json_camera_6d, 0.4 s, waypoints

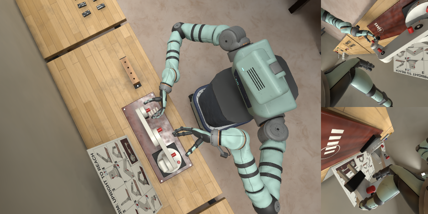R -52 15 1117, -87 49 -9, 50 86 -13, 67, tips 13 -1 105, 18 77 108, 4 80 105. L 80 141 869, -88 47 -7, 40 66 -63, 81, tips 13 11 103, 18 -89 104, 3 -90 105. Base. Camera 2055, 0 -14 -99
{"right": {"position": [-0.052, 0.015, 1.117], "rotation": [-0.014, 0.153, 0.988, 0.497, 0.859, -0.126], "gripper": 0.067, "thumb": [0.013, -0.001, 0.105], "index": [0.018, 0.077, 0.108], "middle": [0.004, 0.080, 0.105]}, "left": {"position": [0.080, 0.141, 0.869], "rotation": [0.249, 0.587, 0.771, 0.404, 0.660, -0.633], "gripper": 0.081, "thumb": [0.013, 0.011, 0.103], "index": [0.018, -0.089, 0.104], "middle": [0.003, -0.090, 0.105]}, "base": [0.000, 0.000, 0.000]}

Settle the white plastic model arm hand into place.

{"right": {"position": [-0.065, 0.020, 1.118], "rotation": [-0.013, 0.153, 0.988, 0.497, 0.859, -0.126], "gripper": 0.067, "thumb": [0.012, -0.001, 0.105], "index": [0.018, 0.080, 0.106], "middle": [0.004, 0.079, 0.105]}, "left": {"position": [0.080, 0.141, 0.869], "rotation": [0.249, 0.587, 0.770, 0.404, 0.660, -0.634], "gripper": 0.081, "thumb": [0.013, 0.011, 0.103], "index": [0.018, -0.089, 0.104], "middle": [0.003, -0.090, 0.105]}, "base": [0.000, 0.000, 0.000]}
